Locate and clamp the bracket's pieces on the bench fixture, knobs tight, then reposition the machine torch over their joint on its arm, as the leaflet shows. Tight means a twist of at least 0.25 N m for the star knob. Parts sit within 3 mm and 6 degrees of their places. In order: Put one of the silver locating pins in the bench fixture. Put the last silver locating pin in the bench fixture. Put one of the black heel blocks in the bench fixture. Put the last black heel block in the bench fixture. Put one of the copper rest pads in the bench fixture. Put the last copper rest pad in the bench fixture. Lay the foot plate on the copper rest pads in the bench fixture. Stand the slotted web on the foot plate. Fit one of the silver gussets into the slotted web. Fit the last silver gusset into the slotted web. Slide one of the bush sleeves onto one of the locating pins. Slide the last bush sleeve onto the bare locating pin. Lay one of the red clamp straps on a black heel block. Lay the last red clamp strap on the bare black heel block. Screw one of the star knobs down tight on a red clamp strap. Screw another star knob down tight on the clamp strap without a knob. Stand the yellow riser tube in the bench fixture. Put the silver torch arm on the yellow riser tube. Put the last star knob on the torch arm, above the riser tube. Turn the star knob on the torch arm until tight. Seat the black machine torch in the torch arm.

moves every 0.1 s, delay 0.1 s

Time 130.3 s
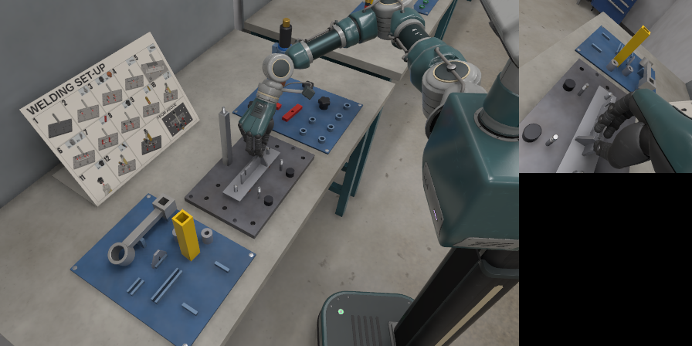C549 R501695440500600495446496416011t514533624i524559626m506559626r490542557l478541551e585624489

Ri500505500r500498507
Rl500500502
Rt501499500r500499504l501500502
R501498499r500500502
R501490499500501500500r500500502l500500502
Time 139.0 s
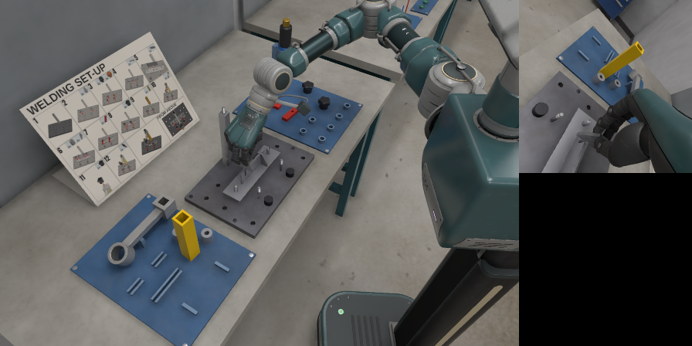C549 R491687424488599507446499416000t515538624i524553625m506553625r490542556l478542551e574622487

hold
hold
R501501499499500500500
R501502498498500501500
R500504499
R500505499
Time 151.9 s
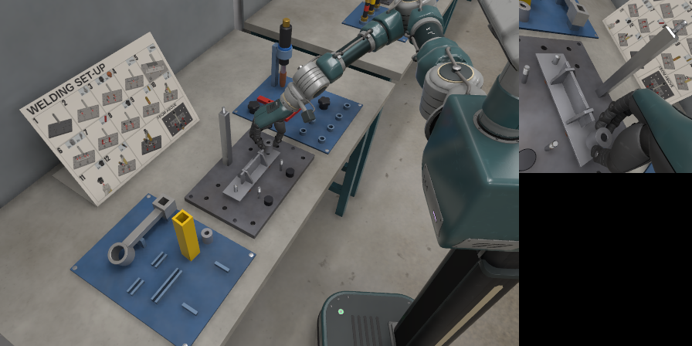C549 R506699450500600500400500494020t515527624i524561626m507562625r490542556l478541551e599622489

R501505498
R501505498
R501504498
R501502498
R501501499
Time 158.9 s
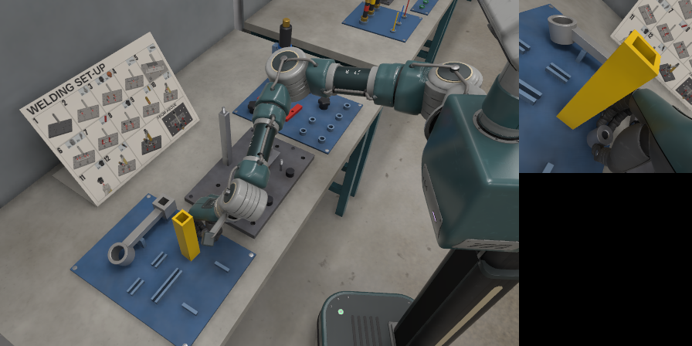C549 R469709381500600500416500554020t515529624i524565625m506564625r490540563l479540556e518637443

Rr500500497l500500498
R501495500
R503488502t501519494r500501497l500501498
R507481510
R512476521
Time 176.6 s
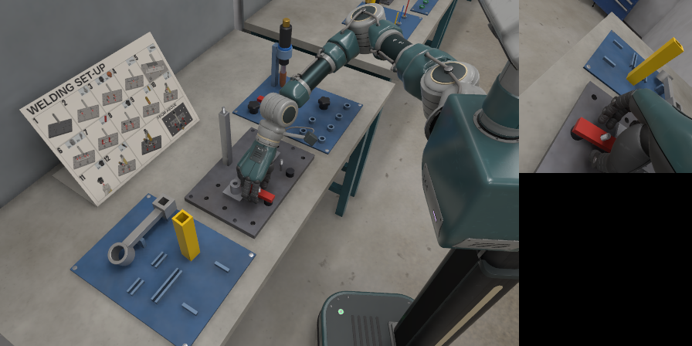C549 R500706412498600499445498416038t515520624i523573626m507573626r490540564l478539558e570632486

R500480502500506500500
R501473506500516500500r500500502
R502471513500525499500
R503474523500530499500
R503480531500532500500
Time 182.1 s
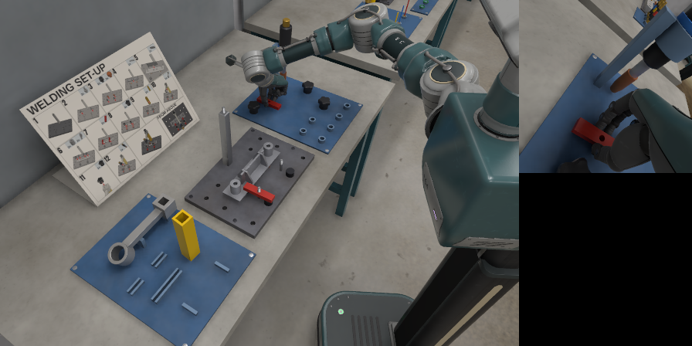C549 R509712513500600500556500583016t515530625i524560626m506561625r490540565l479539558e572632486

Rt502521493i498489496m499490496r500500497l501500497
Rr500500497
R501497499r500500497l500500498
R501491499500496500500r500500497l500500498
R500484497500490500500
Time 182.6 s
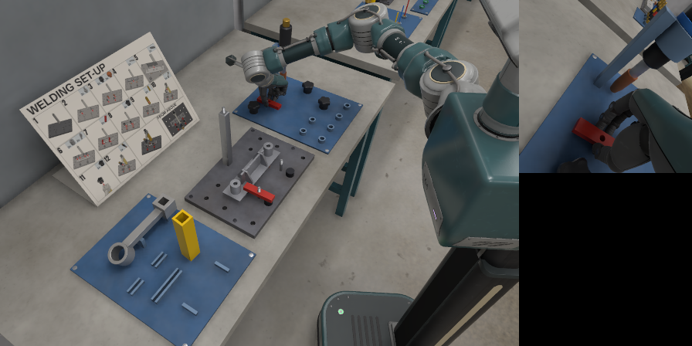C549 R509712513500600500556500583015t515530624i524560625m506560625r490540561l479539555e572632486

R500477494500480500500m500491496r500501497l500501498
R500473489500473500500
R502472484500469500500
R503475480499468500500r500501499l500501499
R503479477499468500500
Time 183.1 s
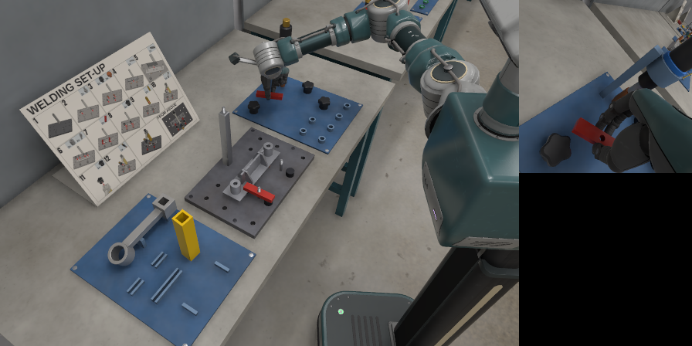C549 R509700508500600500517500599015t515530624i524560625m506560625r490541557l479540552e583626489

R502482474500468501500
R503484471500468501500r499501499l500501499
R505486470500468500500e528491499
R505488469500468500500e528493499
R504489468499467500500e526494498
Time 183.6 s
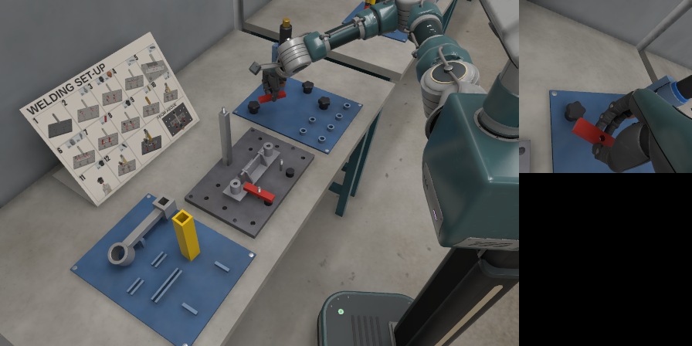C549 R510692495500600500460500592015t515530624i524560625m506560625r490542556l478542551e598620489

R504491468499468500500
R504493469499468500500
R503495469500468500500
R503495469500468500500
R503496469499468500500
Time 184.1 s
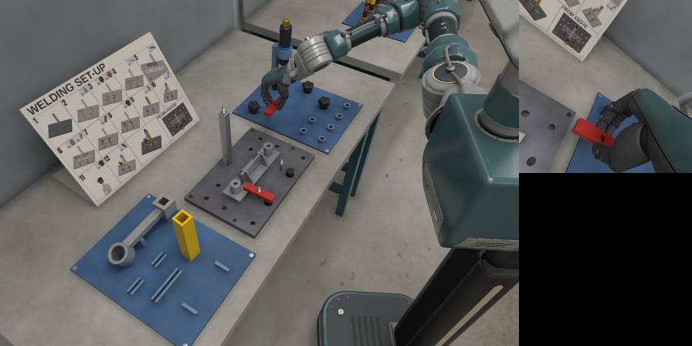C549 R512688479501600500416500554015t515530624i524560625m506560625r490542556l478542551e609617488

R503496469499468500500
R503497468499467501500
R503499467500467501500e503499499
R504500468500468500500e499500500
R504502469499468500500e496501501
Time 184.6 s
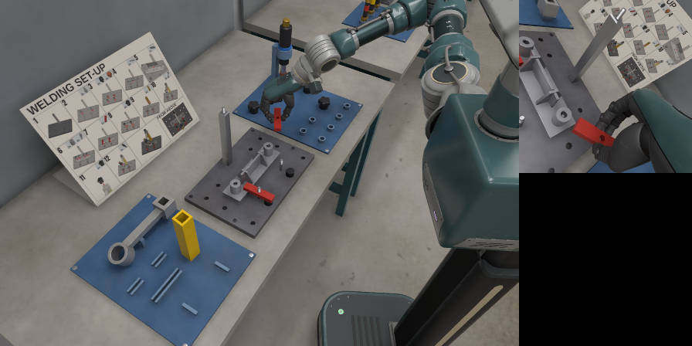C549 R513687462500600501400500498015t515530624i524560625m506560625r490542556l478542551e613614487

R504503469499468500500e493501502
R504504467500467500500e488506503
R504504467500467500500
R504506468500468500500
R505509470500469499500
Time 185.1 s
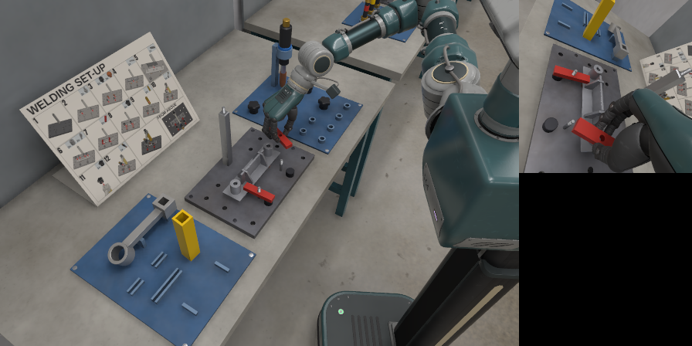C549 R515689446500600500418500443015t515530624i524560625m506560625r490542556l478542551e608616488

R505510474500471500500
R503510482500478500500
R501510491500486500500
R500507495
R500504498500498500500
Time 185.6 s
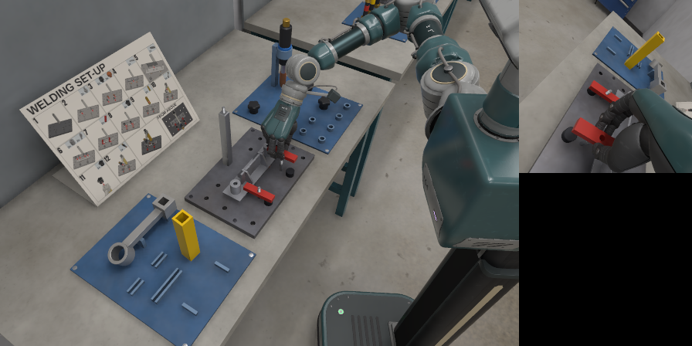C549 R516695437500600500446501416015t515530624i524560625m506560625r490542556l478542551e598620489

R501502499
R501501499
hold
hold
hold
R501500498499501500500
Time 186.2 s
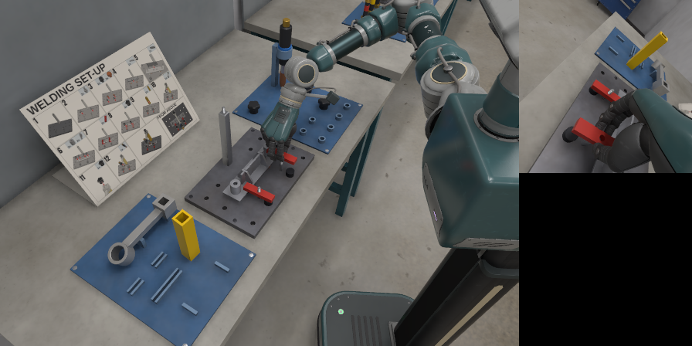C549 R516696437500600500446500416015t515530624i524560625m506560625r490542556l478542551e596621489

R500501498498502500500
R500503498498502500500
R500504499
R501504499
R501503499
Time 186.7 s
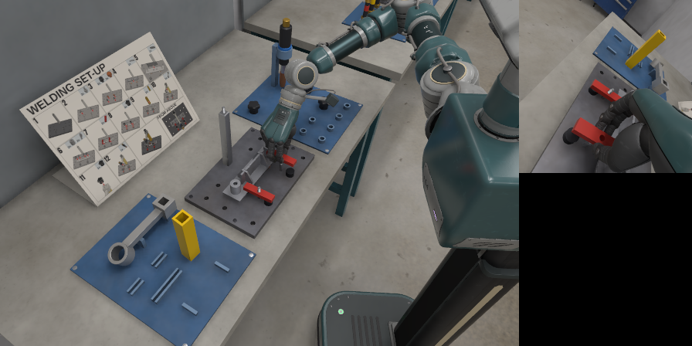C549 R515698437500600498445498417015t515530624i524560625m506560625r490542556l478542551e596621489

R501503498
R500503498
R501502498
R501502499
R501502499
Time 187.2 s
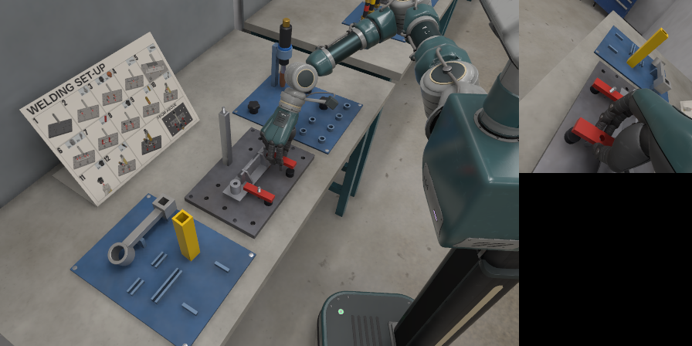C549 R515699437500600498445498417015t515530624i524560625m506560625r490542556l478542551e595621489

R501503499
R501503499
R501505499
R501506498
R501506498
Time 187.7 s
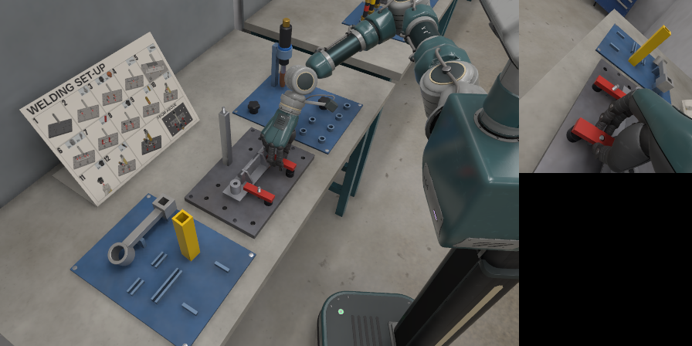C549 R516702437501600498444499417015t515530624i524560625m506560625r490542556l478542551e595622489

R501504499
R502504499
R502504499
R501504499
hold
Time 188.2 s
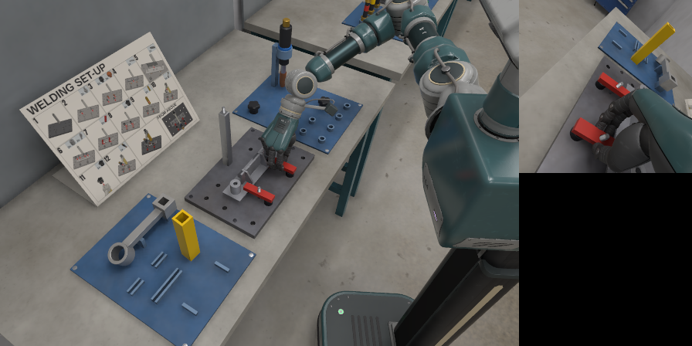C549 R516705437500600498445498417015t515530624i524560625m506560625r490542556l478542551e594622489

R501501499
hold
hold
R501499499
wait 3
Rt501517495i498491497m500492497r500501500
Rt500506499i499496499m500497499
Rt500499500i500501500m500501500r500499500
Rt500499500r500499500
Rt500499500i500502500m500502500
Rt500498500i500502500m500502500
Rt500495500i500506500m500506500r500500501l500500501
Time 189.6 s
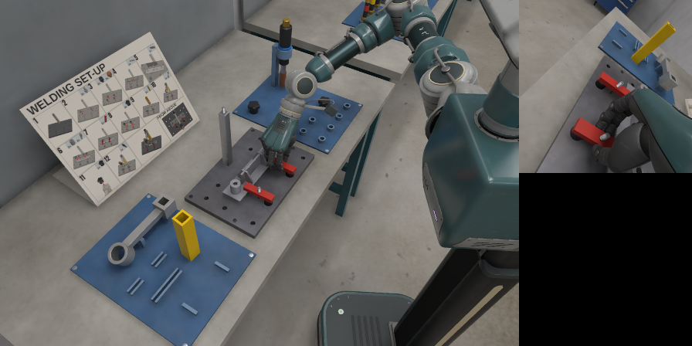C549 R516705437500600498445498417019t515528625i523562626m506562625r490541556l478542551e594623489

Rt500490500i500511500m500511500r500500503l500498504
Rt500486500i500516500m500515500r500499503l500499503
Rt500490500i500513500m500513500r500499507l501499504
Rr500499505
Rr500500504l501498504
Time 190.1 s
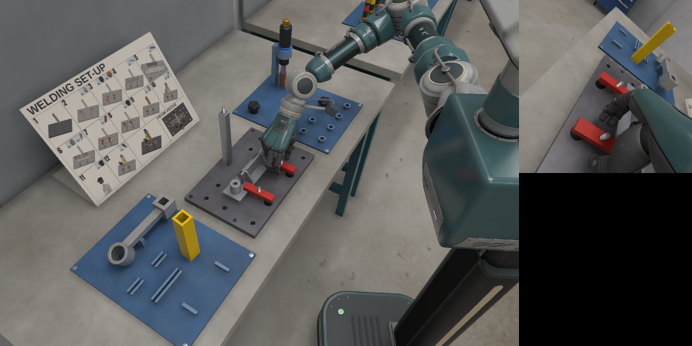C549 R516705437500600498445499417050t515514625i523579626m506579626r490540562l478541555e594623489

Rr500500502
Rr500500502l500499503
Rr500500502
R500493498
R500484498
R499474505
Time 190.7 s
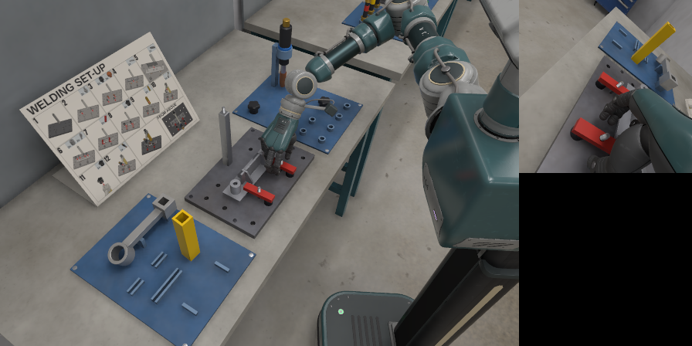C549 R516704437500600498445498417052t515513625i523580626m506581626r490540566l478539559e594622489

R497469514
R492472528
R488478541
R485486549500504500500
R485492550500509500500
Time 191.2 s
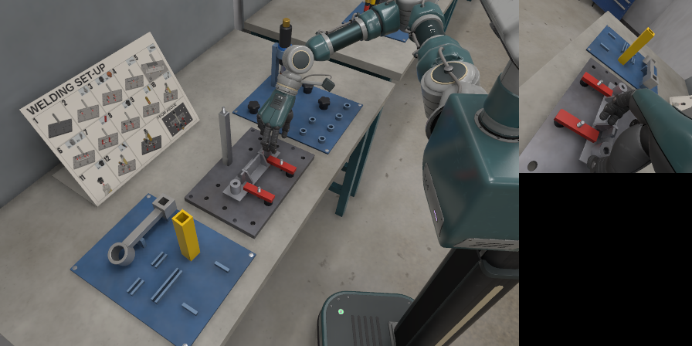C549 R512691448500600498445498417052t515513625i523580626m506581626r490540566l478539559e599620489

R486498549500513499500
R486502547501516500500
R486505546502517500500
R486507546502517500500
R486509547501517500500
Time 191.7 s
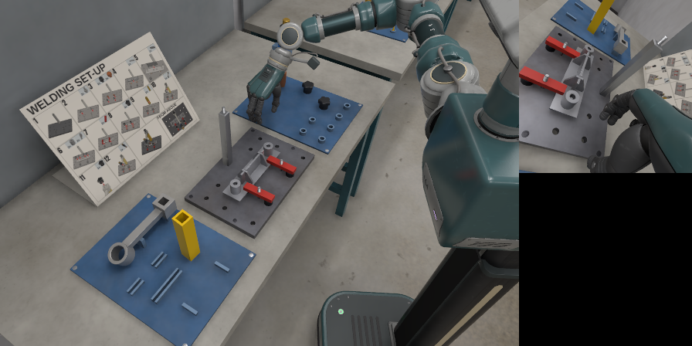C549 R505691474500600498427499432052t515513625i523580626m506581626r490540566l478539559e598620489

R487511547501517500500
R488513546501516500500
R488515541501515500500
R491515531502513501500
R494514518502509501500
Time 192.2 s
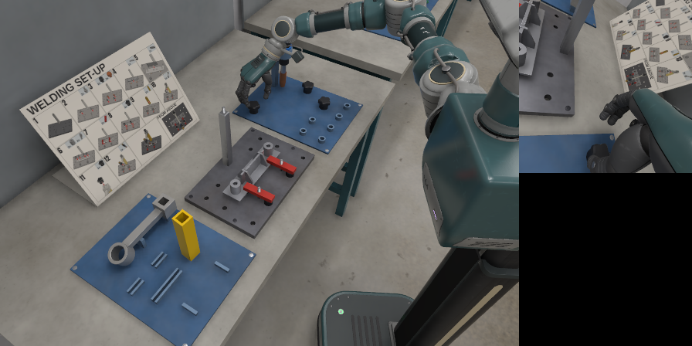C549 R497697498501600498410500456052t515513625i523580626m506581626r490540566l478539559e592623489

R498508508501505500500
R500503501
hold
hold
R501505499
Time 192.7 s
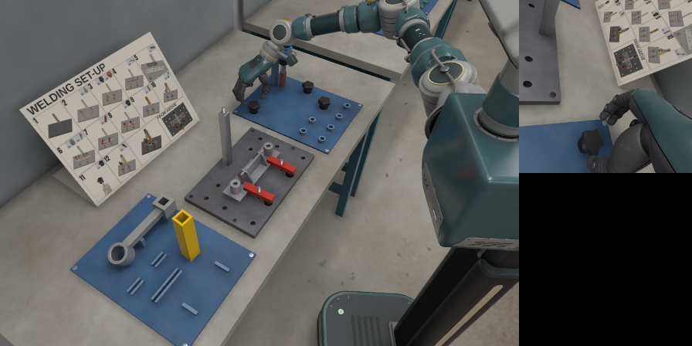C549 R496701504500600499407500464052t515513625i523580626m506581626r490540566l478539559e589624489

R501512499
R502515499501501500500
R503513499
R502507498
hold
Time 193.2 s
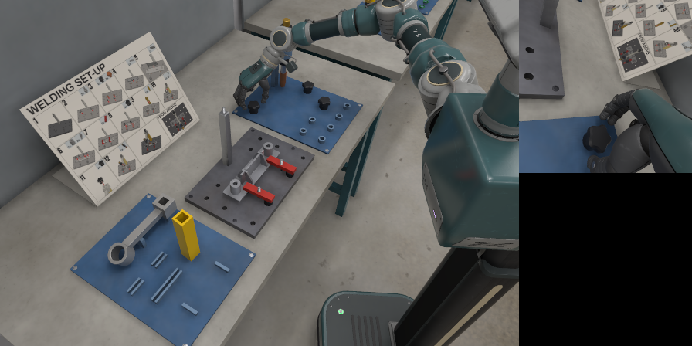C549 R496707504500600500406500465052t515513625i523580626m506581626r490540566l478539559e588625489

hold
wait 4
R500498499
hold
hold
hold
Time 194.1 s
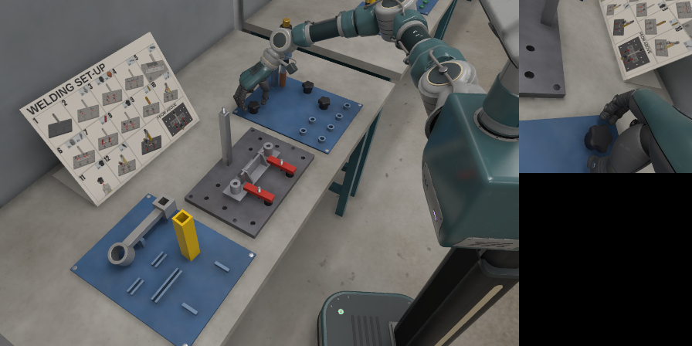C549 R496708504500600500406500465052t515513625i523580626m506581626r490540566l478539559e588626489

Rt500505500i500495500m500495500
hold
Rt500505500i500495500m500495500
Rt500505500i500494500m500495500
Rt500504500i500494500m500495500
Rt500505500i500494500m500495500
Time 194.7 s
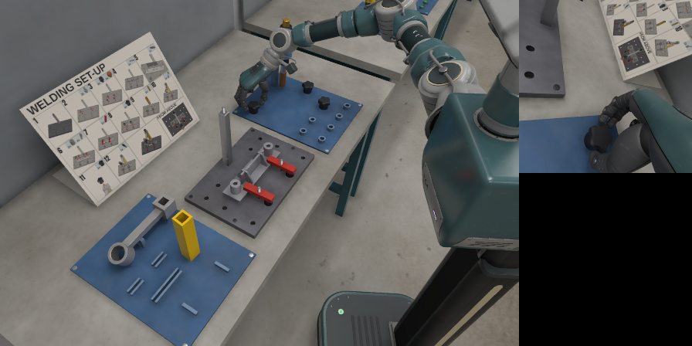C549 R496708504500600500406500465039t515520625i523573626m506574626r490540566l478539559e588626489

Rt500505500i500494500m500495500
Rt500500499i500499500m500495500
Rt500503499i500497499m500499499
Rt501511497i499495498m500497498r500500499l501500499
Rt502519496i499492498m500494497r500500497l501500497
Rt502520496i499491498m500492498
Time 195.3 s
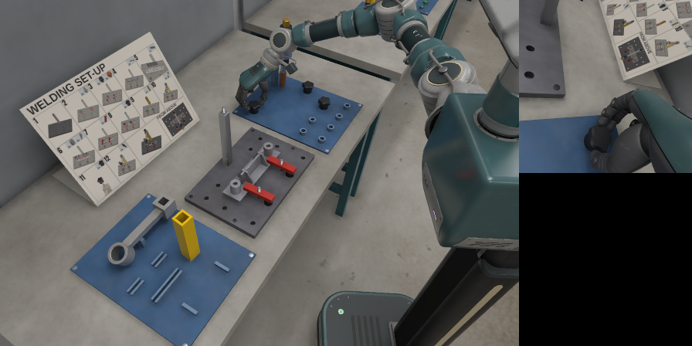C549 R496708504500600500406500465034t515521624i524569625m506569625r490540566l478539559e588626489

R501499498i499490498m500492498r500500497
R501494497500498501500r500500497l501501498
R501485495500496500500i499489497l501501498
R501475487500491500500r500500497l501501498
R502469475500486500500r500500497l500500498
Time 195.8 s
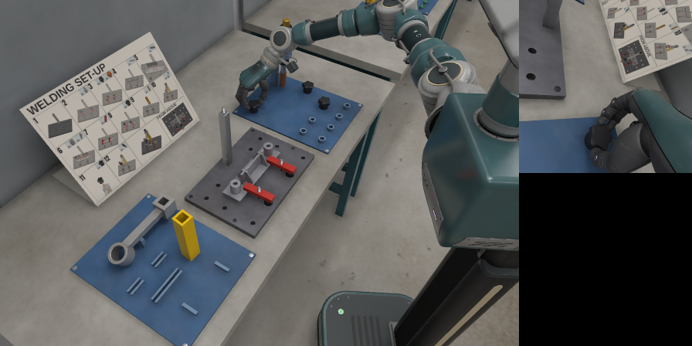C549 R496705503500600500407500463032t515523624i524569626m506569625r490540561l479540555e589625489

R503467463500482500500
R504469454500480500500t502520495m499491497r500501497l500500498
R503472449499480500500t502521495l500501498
R503476448499480500500
R502479448499480500500m500491497r500501499
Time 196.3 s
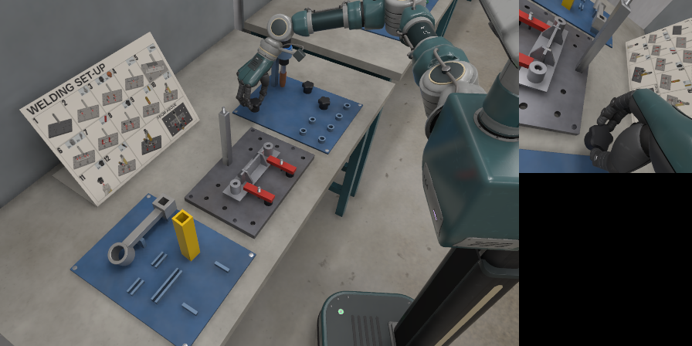C549 R497690484500600500423500436031t515523624i524569625m506569625r490541558l479540552e592622489

R503481448500480500500
R504483448500480499500
R504484447500480499500i498489498r499501499l500501499
R504486446499480500500e482502499
R504490445499480500500e478502498
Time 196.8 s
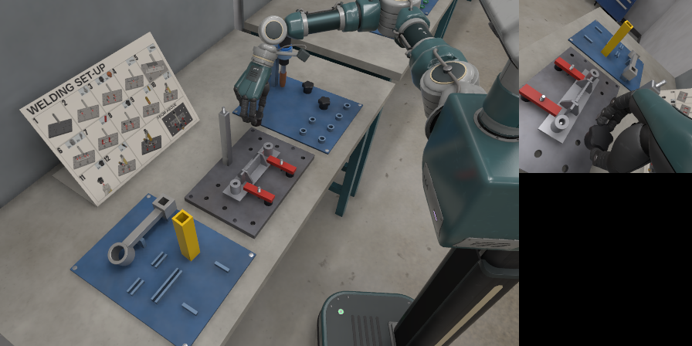C549 R498680458500600501451500413031t515523624i524569625m506569625r490542557l478541551e587623489

R504494445500480500500e474504497
R504497446500480500500e471507495
R504499447500481500500e468506493
R503503447499481500500
R502511451499481500500
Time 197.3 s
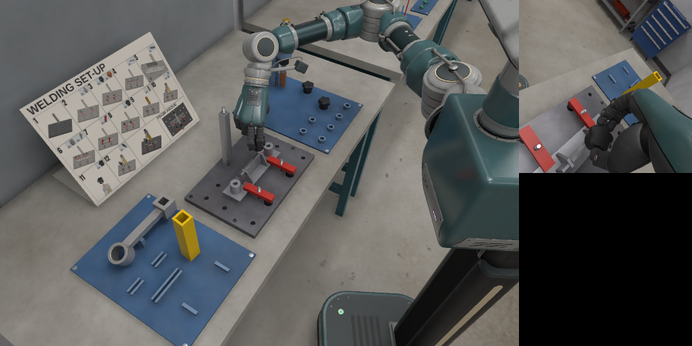C549 R500678430500600500485500401031t515523624i524569626m506569625r490542556l478542551e574626487

R501521458500481500500
R501527472500484500500
R500527486500489500500
R500521496499494500500
R500512500
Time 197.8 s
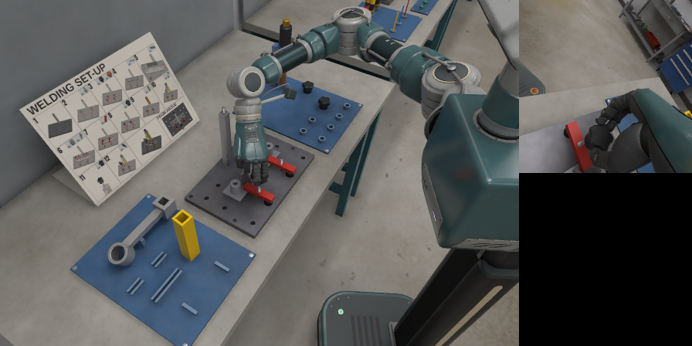C549 R499688412500600500515500401031t515523624i524569626m506569625r490542556l478542551e558632481

R501506500
R502503500
hold
hold
hold
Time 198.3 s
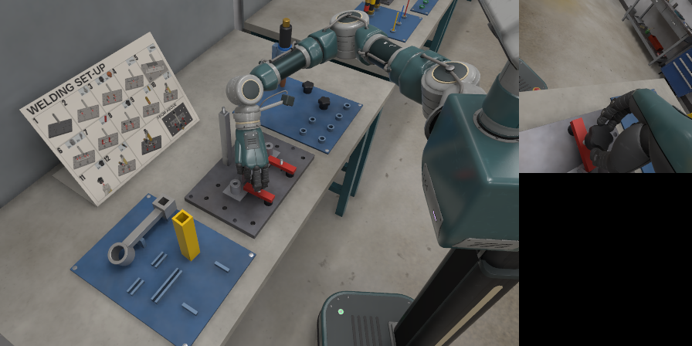C549 R500692412500600499517499401031t515523624i524569626m506569625r490542556l478542551e558633481

hold
hold
R501500499
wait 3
R502500499
R503502499
R503504499i498488497r500501500
R502505499
R501505499
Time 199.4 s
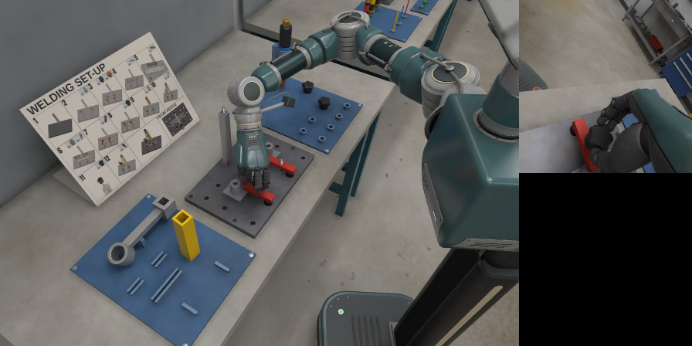C549 R500694412500600499517499401031t515523624i524569626m506569625r490543556l478542551e559634481

R501505498
R501505498
R501505498
R501504499
R501503499
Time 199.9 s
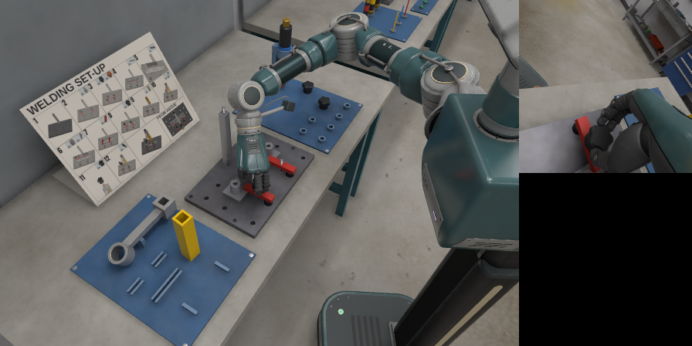C549 R500697412500600499517499401031t515522625i524568626m506568625r490543556l478542551e558635481

hold
R501499499
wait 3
R501500498
hold
hold
R501500498500516500500
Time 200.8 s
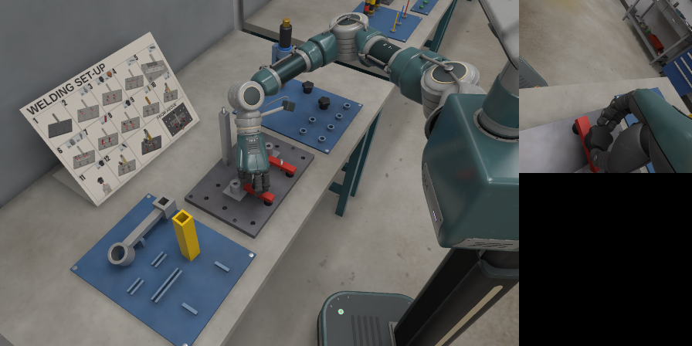C549 R500697412500600499517499401031t515522625i524568626m506568625r490543556l478542551e558635481

R502500499501539500500
R502500499500549500500
R502500499500545500500
R501500499500540500500
R501500499500528500500
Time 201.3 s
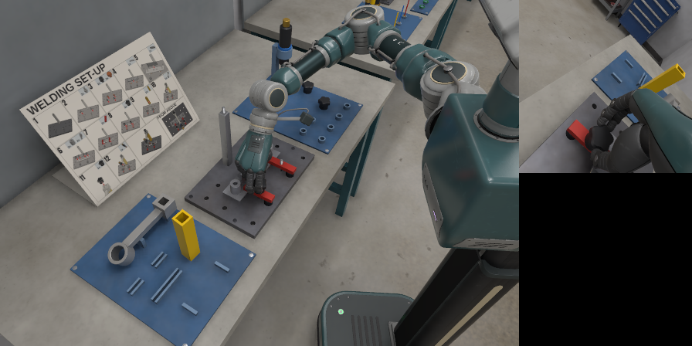C549 R500697412500600500460500408031t514522624i524568626m506569625r490543556l478542551e569632485

R502500499499513500500
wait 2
Rt503514497i499493498m500494498
Rt501503500i500498500m500499500
Rt500499500i500501500m500501500
Rt500499500i500501500m500501500
Rt500498500i500502500m500502500
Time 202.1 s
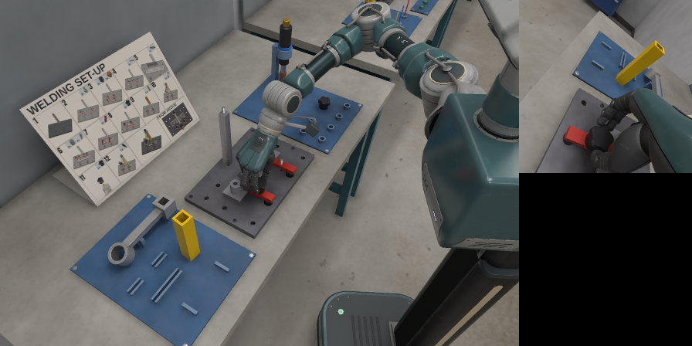C549 R500697412500600499438499421034t513521625i524570626m506570625r490543556l478542551e573631486

R501500499t500498500i500502500m500502500
Rt500497500i500503500m500502500
Rt500499500i500502500
R498499496t501500500i500502500r500499502l500499501
R493499488501501501500t502502500r500500504l501498505
R492500481r500499504l500498504
R503500480e490501497
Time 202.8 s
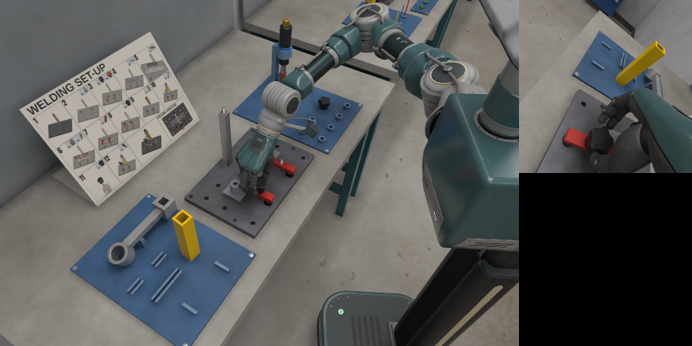C549 R499697411500600500438500422043t513515625i524573626m506573626r490542558l478541552e571632486

R517500486t503513500r500500502l500500502
R528500502t504519499r500500502
R526501518t503516499
R507500527t501503499i500499499r500500502l501499502
R486499526t500497500r500500502l501499503
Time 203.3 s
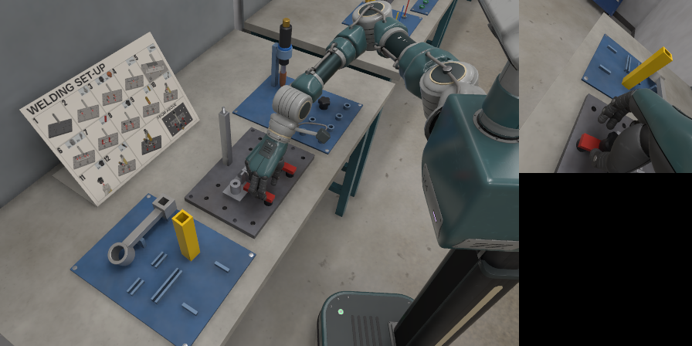C549 R507697410500600500438500422035t515524624i524574626m506573626r490542562l478540556e576630487

R471500525m499493499l500500502
R467501517m497485497r500499501l500500501
R470501497i497491500m499486497r500499501
R480500474i497490499m500497499
R498498466i499497500m500502500r500499501
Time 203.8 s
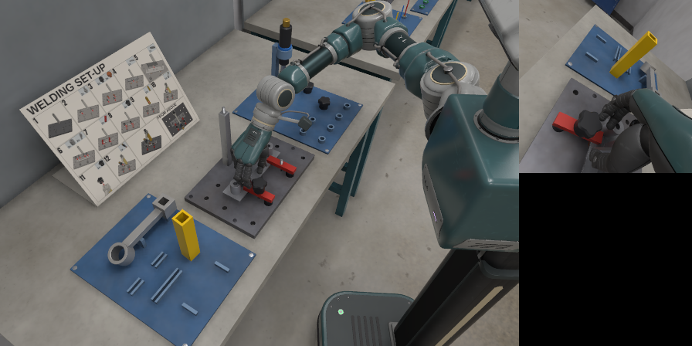C549 R495697417500600499438500422037t515521624i524575625m506571625r490541564l478539559e572631486

R514498473i500501500m500503501l501500501
R524498479
R530498484t513507501
R535497498t518513501
R529496513t518519500
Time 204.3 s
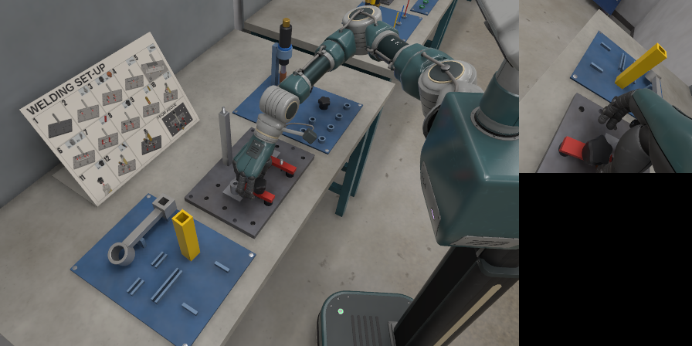C549 R500697408500600500438500422051t504507624i524573625m506573625r490540565l479539559e569633485

R508500527t505506500
R487503528t498499500r500500501
R473503528
R470503520t496497500m498487498e487500497
R472504497i498490499m499488497
